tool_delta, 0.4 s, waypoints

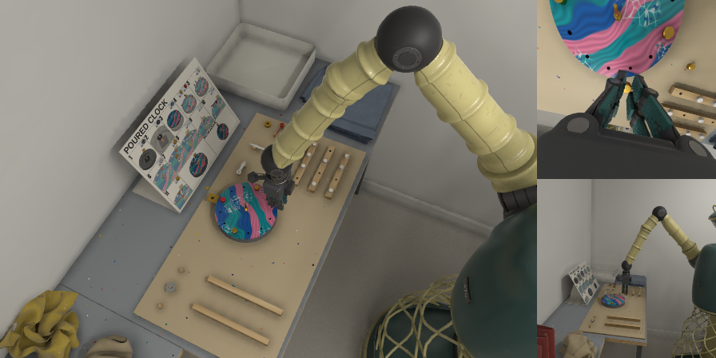R 12 1230 658, 1 100 1, 43 -1 90, 12. Base. Camera 1336, -1 86 51, 100 1 0

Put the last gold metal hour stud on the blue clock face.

R509467518501500500488 B500500500
